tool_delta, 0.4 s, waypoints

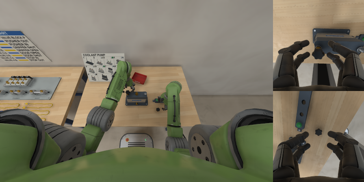R 220 708 282, 0 100 0, 35 0 -94, 48, tips 18 -32 146, 18 32 147, -18 32 147, -18 -32 147. L -75 658 392, 0 100 -1, 100 0 0, 48, tips 18 32 147, 18 -32 146, -18 -32 146, -18 32 146. Base. Head 0 60. Camera 851, 0 87 50, 100 0 0

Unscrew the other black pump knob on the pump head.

R500500500t500500500i500500500m500500500r500500500 L500500500500500500478t500488499i500512499m500512499r500487499 B500500500 E500500
